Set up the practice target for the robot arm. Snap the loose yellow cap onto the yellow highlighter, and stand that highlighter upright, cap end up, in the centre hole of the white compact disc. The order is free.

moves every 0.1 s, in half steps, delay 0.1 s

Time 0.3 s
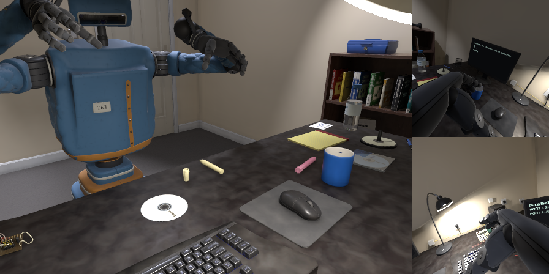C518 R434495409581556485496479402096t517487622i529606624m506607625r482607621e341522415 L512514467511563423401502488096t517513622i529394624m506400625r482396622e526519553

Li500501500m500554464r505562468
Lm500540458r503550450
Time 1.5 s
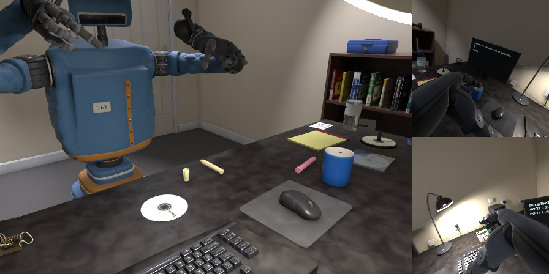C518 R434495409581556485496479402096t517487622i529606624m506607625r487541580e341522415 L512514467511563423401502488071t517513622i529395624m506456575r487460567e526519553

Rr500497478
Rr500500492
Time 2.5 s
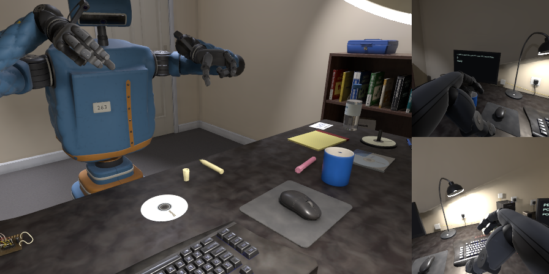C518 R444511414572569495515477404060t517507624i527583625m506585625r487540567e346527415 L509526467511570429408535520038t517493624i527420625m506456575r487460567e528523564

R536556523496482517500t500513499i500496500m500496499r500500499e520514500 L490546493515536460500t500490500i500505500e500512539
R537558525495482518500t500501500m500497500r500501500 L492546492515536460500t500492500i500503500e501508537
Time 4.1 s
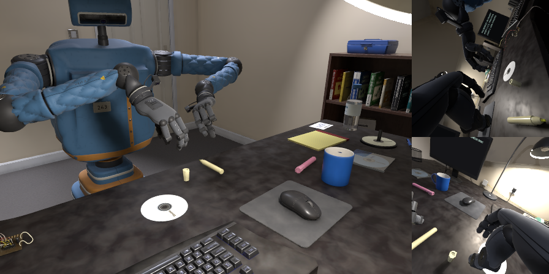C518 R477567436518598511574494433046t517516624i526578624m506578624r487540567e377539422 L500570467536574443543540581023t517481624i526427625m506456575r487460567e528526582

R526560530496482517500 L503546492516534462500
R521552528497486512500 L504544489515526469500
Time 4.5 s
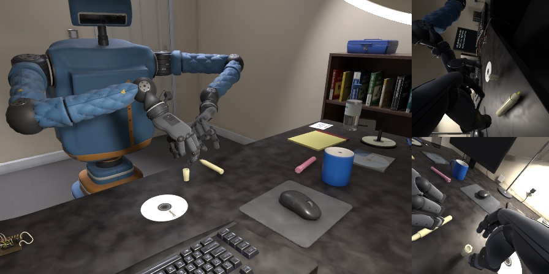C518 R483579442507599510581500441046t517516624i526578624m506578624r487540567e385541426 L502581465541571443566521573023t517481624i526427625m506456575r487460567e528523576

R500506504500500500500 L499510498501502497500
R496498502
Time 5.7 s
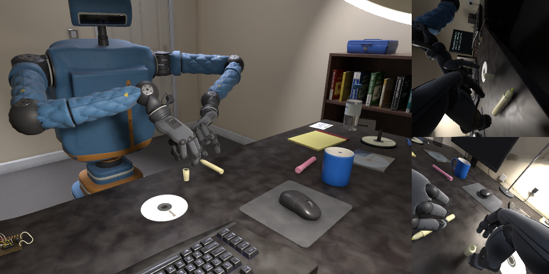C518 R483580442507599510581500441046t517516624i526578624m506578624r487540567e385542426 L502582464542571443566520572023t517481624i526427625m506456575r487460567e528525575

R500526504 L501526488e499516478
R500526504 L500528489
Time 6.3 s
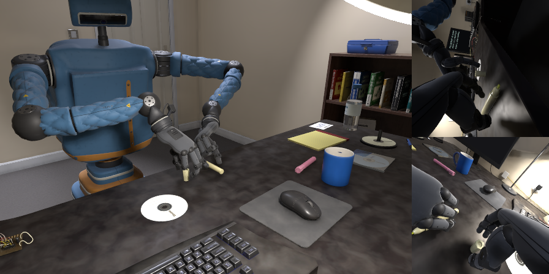C518 R483589443507599510581500441046t517516624i526578624m506578624r487540567e385547428 L503592461542571443566519572023t517481624i526427625m506456575r487460567e528531571

R497504499
R498500501
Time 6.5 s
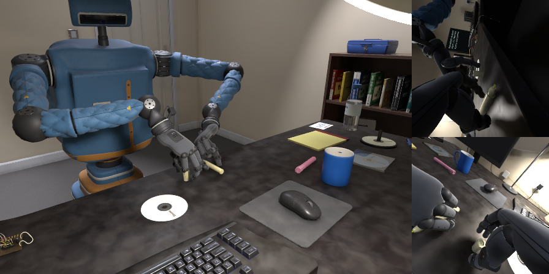C518 R483590443507599510581500441046t517516624i526578624m506578624r487540567e385547428 L503593461542570443566519572022t515480623i526427625m506456575r487460567e528532571

hold
hold
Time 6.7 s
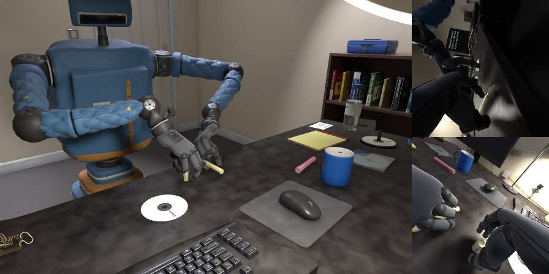C518 R483590443507599510581500441046t517516624i526578624m506578624r487540567e385548428 L503593461542570443566519572022t515480623i526427625m506456575r487460567e528532571

Rt500506500i500496500m500495500 Lt502495500i500505500
hold
Rt500506500i500496500m500495500 Li500505500
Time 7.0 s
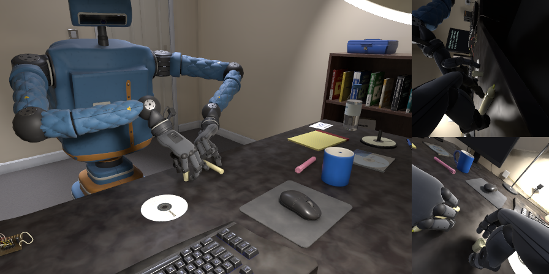C518 R483590443507599510581500441038t517520624i526575624m506574624r487540567e385548428 L503593461542570443566519572018t515478623i526431625m506456575r487460567e528532571

Rt500504500i500496500m500495500 Lt502496500i500505500
Rt500504500i500496500m500495500 Lt502496500i500505500
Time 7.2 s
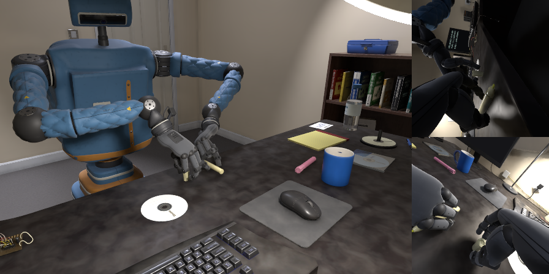C518 R483590443507599510581500441032t517523624i526572624m506570624r487540567e385548428 L503593461542570443566519572015t515476623i525434625m506456575r487460567e528532571

Rt500504500i500496500m500495500 Lt502495500i500505500
Rt500504500i500497500m500495500 Lt502495500i500505500
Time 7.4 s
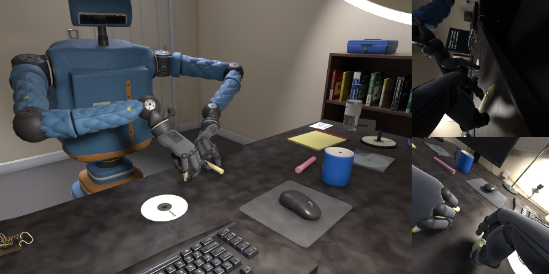C518 R483590443507599510581500441027t517525624i526570624m506567624r487540567e385548428 L503593461542570443566519572011t515474624i525437625m506456575r487460567e528532571

Rt500504500i500496500m500495500 Lt502495500i500505500
Rt500504500m500495500 Lt501495500i499505500
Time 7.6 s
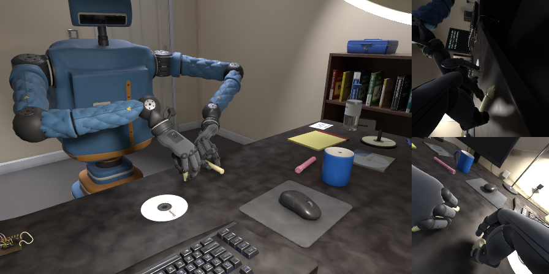C518 R483590443507599510581500441023t517527624i525568624m506565625r487540567e385548428 L503593461542570443566519572008t515472624i525440625m506456575r487460567e528532571

Rt500504500i500496500m500495500 Lt501495500i499505500
Rt500504500i500497500m500495500 Lt501499500i500503500
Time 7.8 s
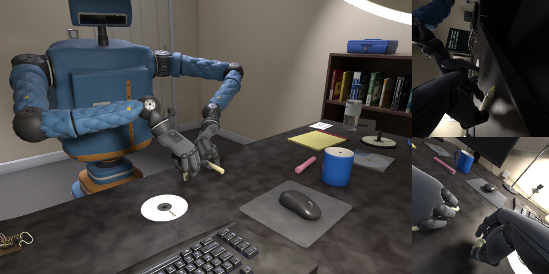C518 R483590443507599510581500441018t517529624i525566624m506562625r487540567e385548428 L503593461542570443566519572005t516470624i525441626m506456575r487460567e528532571

Rt499500500i500496501m500499500 Lt502496499i500505498r500500499
Rt500499500i500496501m500501500 Lt502492497i500508496m500500497r500500497
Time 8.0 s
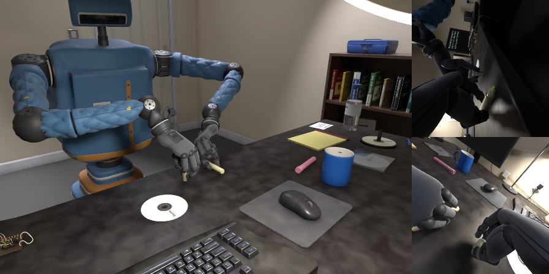C518 R483590443507599510581500441016t517530624i525564625m506561625r487540567e385547428 L503593461542570442566520572005t516471624i524442625m506456575r487460567e528532571

Ri500495500 Lt502490497i499510496
R497494499i499493500 L498494501m500500497r500500497
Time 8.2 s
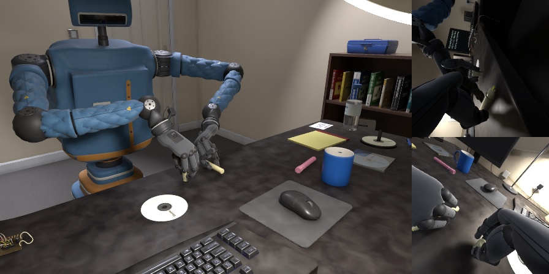C518 R483590443507599510581500441016t517529624i525561625m506562625r487540567e385548428 L503593461542570443566520572004t516469623i524442625m506456572r487460565e528532571

R497486499i499493500 L500488500m500500497r500500497
R498474501i499493500 L500474500t501492498i499508497m500500497r500500497
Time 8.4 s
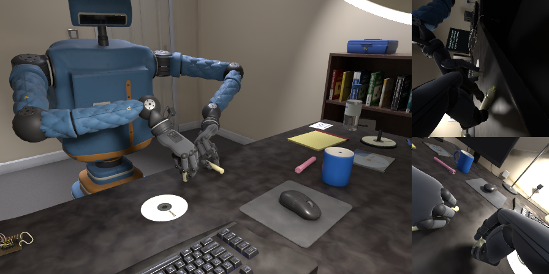C518 R483589443507599510581500441014t517529624i524557625m506562625r487540567e385547427 L503592461542571443566520572004t516469623i524443625m506456571r487460563e528531571

R496464502t500504499i500498499m500498499 L496464502t501495499i499505498m500500497r500500497
R496460502t500509498i500497498m500495498r500500498e505476496 L496460500t502496500i500504499m500500497
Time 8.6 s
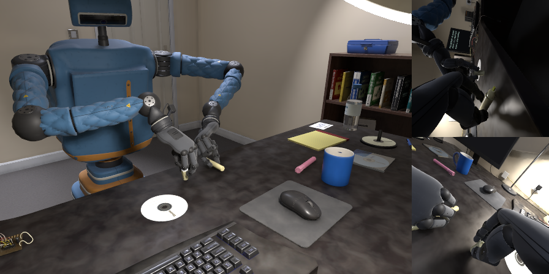C518 R483584443507599510581500441010t517530623i524553625m506561625r487540567e385545427 L503588461542571443566520572004t515470623i524442625m506456568r487460560e528528572

R498462501t500501500i500498500m500498500r500499500 L497462499r500499499
R498474501t500503499i500497499m500498499r500499500 L497470499t502495499
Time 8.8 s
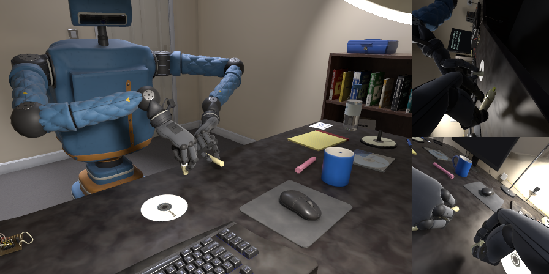C518 R483582443507599510581500441009t517531623i524553625m506561625r487540566e385543426 L503585461542570443566520572005t516470624i524442625m506456567r487459560e528525572

R498488501t500507498i500495498m500496498r500500498 Lt501495499m500500501
Rt501510497i500495498m500495497r500500497 L498494501
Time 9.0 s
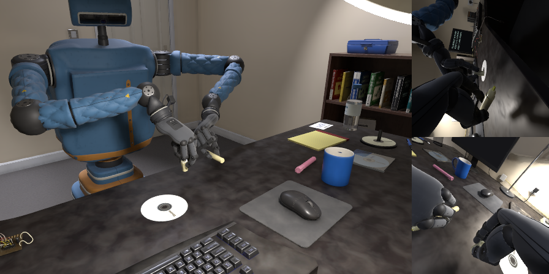C518 R483580443507599510581500441008t517531623i524550624m506561624r487540566e386542426 L503583461542571443566519572004t516470624i524442625m506456567r487459560e528524572

Ri500497499m500495498r500500497
Rt501505499i500499500m500496499r500500497
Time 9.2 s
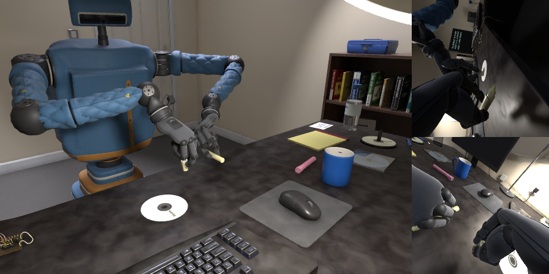C518 R483580443507599510581500441006t517533623i524549624m506561624r487540563e386542426 L503583461542571443566519572004t516470624i524442625m506456568r487459560e528524572

Rt500505499r500500497
R497494497r500500497 L497496499501498502500
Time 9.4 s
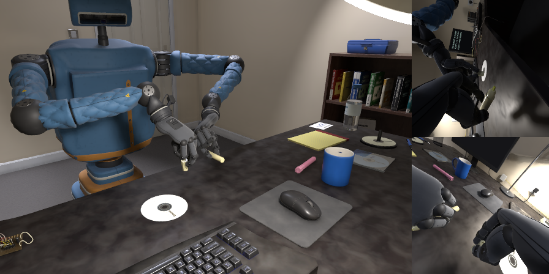C518 R483580443507599510581500441007t517532623i524550624m506561624r487540561e386542426 L503583461542571443566520572004t516470624i524442625m506456568r487459560e528524572

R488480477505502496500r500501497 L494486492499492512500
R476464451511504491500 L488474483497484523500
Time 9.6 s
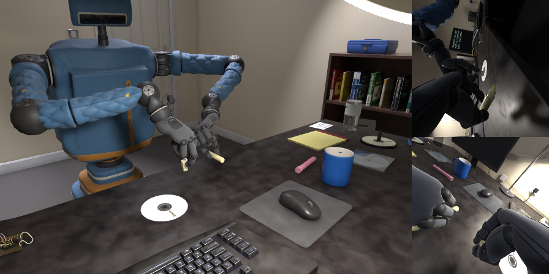C518 R483579441508599511580500441007t517532623i524550624m506561625r487540559e384542425 L503582460540572444564522574004t516470624i524442625m506456568r487459560e528524571

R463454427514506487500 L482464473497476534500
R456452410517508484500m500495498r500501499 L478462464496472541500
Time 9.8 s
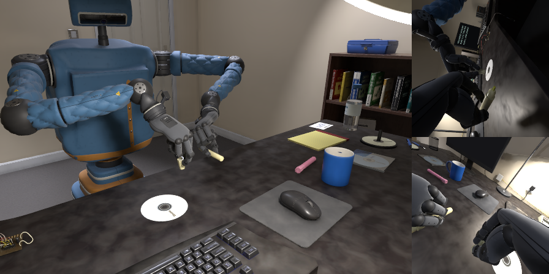C518 R479574433513598516579500439007t517532623i524550624m506561625r487541558e377541422 L501579458536576446553531579004t516470624i524442625m506456568r487459560e528525569

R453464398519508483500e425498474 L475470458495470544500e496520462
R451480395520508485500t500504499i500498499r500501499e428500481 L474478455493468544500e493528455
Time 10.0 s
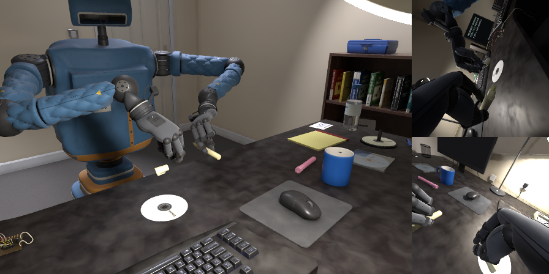C518 R474570422520595523577499436000t517536622i524549624m506556623r487542558e369541419 L498576453528581449538540584004t516470624i524442625m506456568r487459560e528527566

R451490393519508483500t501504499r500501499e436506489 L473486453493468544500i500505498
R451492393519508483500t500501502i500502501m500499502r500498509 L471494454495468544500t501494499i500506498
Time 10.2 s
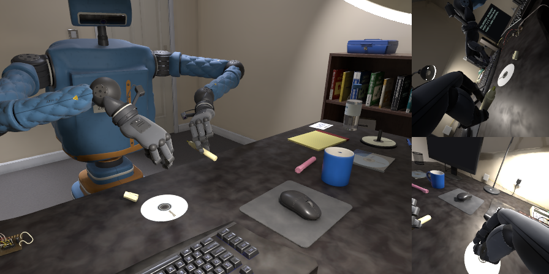C518 R469569410527592529575499434000t517537622i524549623m506556623r487542557e361541418 L495574448520584450519546586004t516470624i524442625m506456568r487459560e527531561

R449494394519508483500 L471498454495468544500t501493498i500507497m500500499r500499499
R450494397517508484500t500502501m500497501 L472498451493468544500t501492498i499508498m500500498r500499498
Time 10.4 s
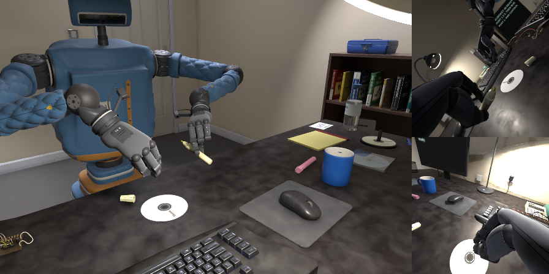C518 R464568398533588535573500432000t517537624i524551625m506556624r487540564e355542418 L492574442512586451500549587004t516470624i524442625m506456568r487458560e525536555

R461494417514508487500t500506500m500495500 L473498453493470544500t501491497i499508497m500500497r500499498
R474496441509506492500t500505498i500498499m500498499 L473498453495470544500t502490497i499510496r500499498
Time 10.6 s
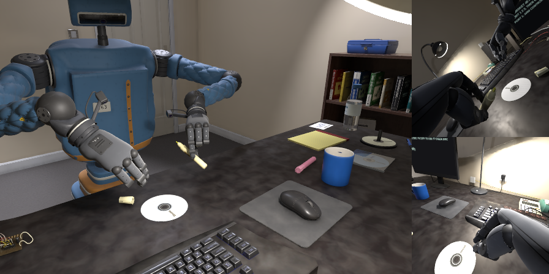C518 R459568388539583539571500430000t517539624i524552625m506553625r487540566e353543418 L488575437502587450481549585004t515469623i524443625m506456566r487458558e522541550

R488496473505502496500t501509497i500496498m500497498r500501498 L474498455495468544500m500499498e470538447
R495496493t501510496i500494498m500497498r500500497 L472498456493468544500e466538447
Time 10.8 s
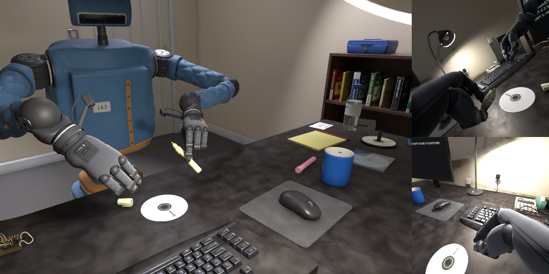C518 R458567384541582541570500429000t516541623i524552625m506552624r487540566e353543418 L485575431493586449463546581003t515469623i524443625m506456565r486457557e519545544

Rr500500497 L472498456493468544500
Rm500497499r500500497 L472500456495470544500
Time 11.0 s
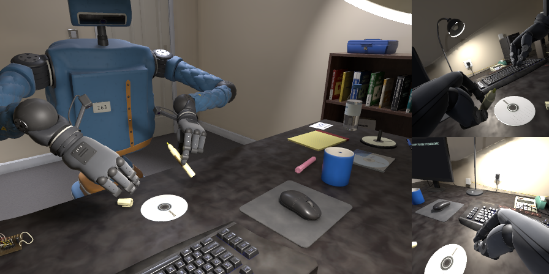C518 R458567384541582541570500429000t516542623i524552625m506551623r487540563e353543418 L481575424483582445442537572004t515469623i524443624m506455564r486457557e515550539

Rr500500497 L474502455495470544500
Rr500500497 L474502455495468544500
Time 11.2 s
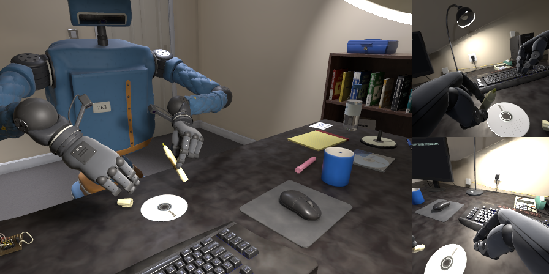C518 R458567384541582541570500429000t516542623i524551625m506551623r487540562e353543418 L478575420477578442432529567004t515469623i524443624m506455564r486457557e510554534

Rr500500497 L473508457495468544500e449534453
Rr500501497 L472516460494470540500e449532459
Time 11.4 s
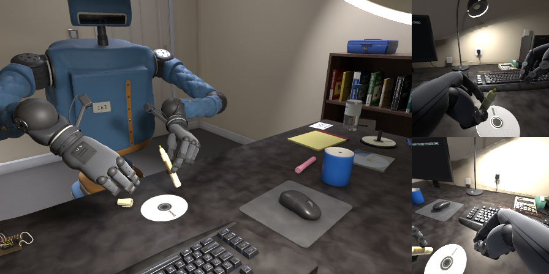C518 R458567384541582541570500429000t516542623i524551625m506551623r487540560e353543418 L475576415472573438420517557004t515469623i524443624m506455564r486457557e505558528

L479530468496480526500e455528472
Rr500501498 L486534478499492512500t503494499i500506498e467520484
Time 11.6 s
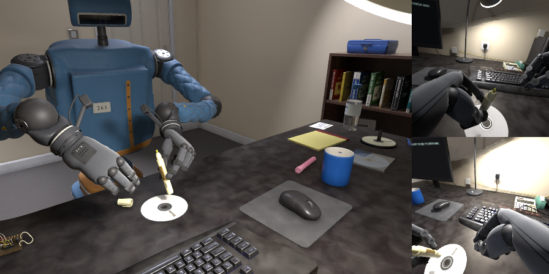C518 R458567384541582541570500429000t516542623i524551625m506551623r487541558e353543418 L473579411469569434414509550004t515469623i524443624m506455564r486457557e499561525

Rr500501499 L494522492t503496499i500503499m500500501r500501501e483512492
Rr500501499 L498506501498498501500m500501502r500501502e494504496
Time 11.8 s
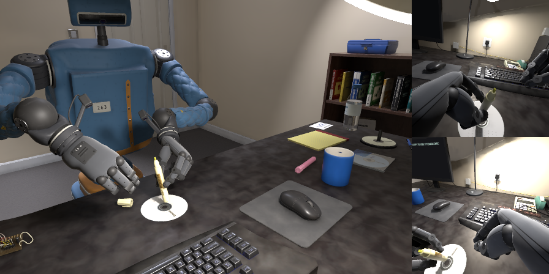C518 R458567384541582541570500429000t516542623i524551625m506551623r487542557e353543418 L472582409469568434413507549005t515470623i524442625m506455564r486457557e497562524

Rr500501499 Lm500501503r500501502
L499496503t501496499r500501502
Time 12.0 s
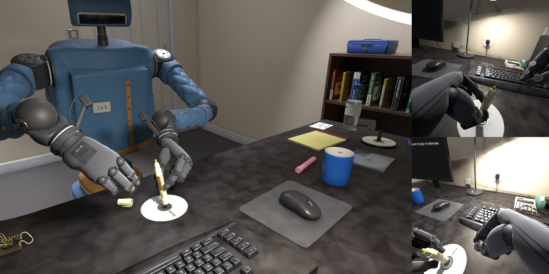C518 R458567384541582541570500429000t516542623i524551625m506551623r487542557e353543418 L472582409469568433413507548004t516470623i524442625m506456566r487458559e497562524

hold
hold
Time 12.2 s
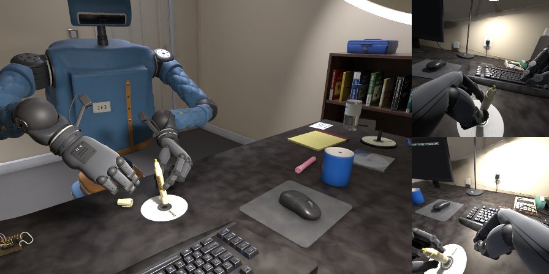C518 R458567384541582540570500429000t516542623i524551625m506551623r486543556e353543418 L472583409469568433413508548005t516470623i524442625m506456567r487459560e497563524

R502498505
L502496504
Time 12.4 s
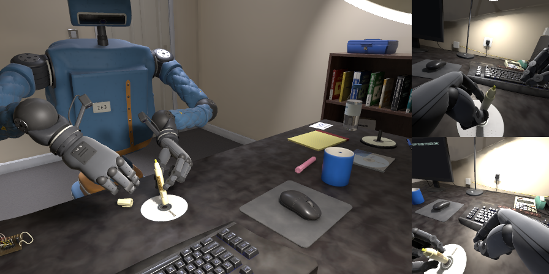C518 R458567384541582541570500429000t516542623i524551625m506551623r486543556e353543418 L472583409469568433413508548005t516470623i524442625m506456567r487459560e497563524

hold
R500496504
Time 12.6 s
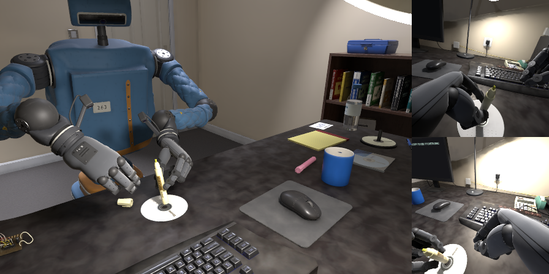C518 R458567385541582541570500429000t516542623i524551625m506551623r486543556e353543418 L472583409469568433413508548005t516470623i524442625m506456567r487459560e497563524

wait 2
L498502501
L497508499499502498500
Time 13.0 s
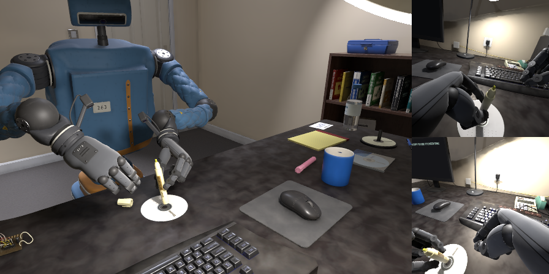C518 R458567385541582541570500429000t516542623i524551625m506551623r486543556e353543418 L472583409469568433413508548005t516470623i524442625m506456567r487459560e497563524

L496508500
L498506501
